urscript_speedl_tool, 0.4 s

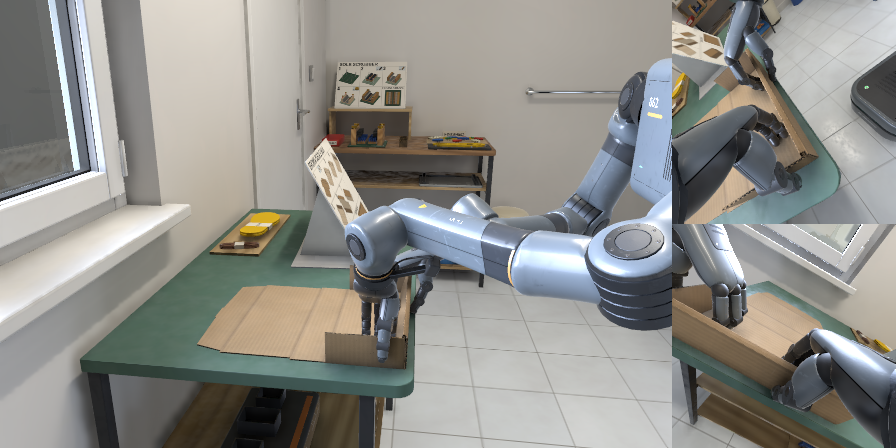R 134 464 967, -14 97 -18, -98 -12 15, 16, tips 17 29 123, 25 61 124, 6 62 124, -14 62 121. L 78 461 798, -4 97 -24, -13 -24 -96, 56, tips 17 -11 123, 27 -86 125, 6 -83 125, -16 -82 121. Base. Camera 489, 0 29 96, 100 1 0

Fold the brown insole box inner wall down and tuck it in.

speedl(in_tool([-0.002, 0.000, -0.002, 0.03, 0.01, 0.00]), a=5) # right
rq_move(255) # right
set_thumb([0.005, 0.042, -0.021]) # right
set_index([-0.001, -0.026, -0.010]) # right
set_middle([0.000, -0.015, -0.004]) # right
set_ring([0.001, -0.009, -0.004]) # right
speedl(in_tool([-0.004, 0.008, -0.021, 0.00, 0.00, 0.00]), a=5) # left
rq_move(87) # left
set_thumb([0.000, 0.010, 0.000]) # left
set_index([0.000, -0.004, -0.001]) # left
set_middle([0.000, -0.008, 0.000]) # left
set_ring([-0.001, -0.009, 0.000]) # left
set_base([0.000, 0.000, 0.000])
